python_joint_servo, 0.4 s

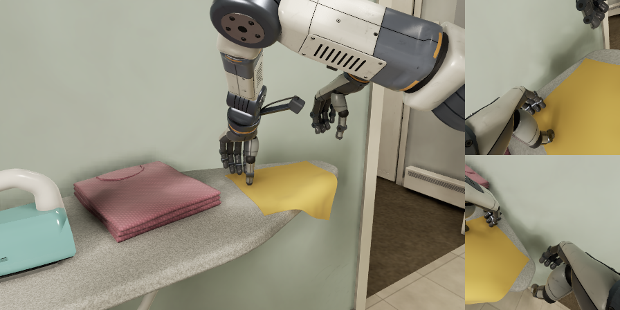R joints 89 17 -81 109 -126 97 -94, 439 31 970, 1 0 -100, 100 3 1, 45, tips 15 17 125, 21 77 126, 4 77 125, -12 78 122, -28 80 109. L joints -48 129 24 106 85 -20 33, 488 233 895, 2 0 -100, -93 36 -2, 46, tips 15 -16 125, 21 -77 125, 4 -77 125, -12 -77 122, -27 -80 109. Torso joints 525. Camera -158 628 1196, 83 -46 -32, -50 -86 -5
right.servo_j([1.554, 0.292, -1.414, 1.906, -2.202, 1.699, -1.648])
right.gripper.move(0.045)
right.move_thumb(0.015, 0.017, 0.125)
right.move_index(0.021, 0.077, 0.126)
right.move_middle(0.004, 0.077, 0.125)
right.move_ring(-0.012, 0.078, 0.122)
right.move_little(-0.028, 0.080, 0.109)
left.servo_j([-0.833, 2.249, 0.412, 1.855, 1.487, -0.348, 0.571])
left.gripper.move(0.046)
left.move_thumb(0.015, -0.016, 0.125)
left.move_index(0.021, -0.077, 0.125)
left.move_middle(0.004, -0.077, 0.125)
left.move_ring(-0.012, -0.077, 0.122)
left.move_little(-0.027, -0.080, 0.109)
torso.move(0.525)

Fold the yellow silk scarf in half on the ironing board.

right.servo_j([1.555, 0.291, -1.414, 1.904, -2.201, 1.699, -1.649])
right.move_thumb(0.015, 0.016, 0.125)
right.move_ring(-0.012, 0.077, 0.122)
left.servo_j([-0.913, 2.244, 0.481, 1.725, 1.694, -0.358, 0.323])
left.gripper.move(0.043)
left.move_thumb(0.015, -0.018, 0.125)
left.move_index(0.021, -0.076, 0.125)
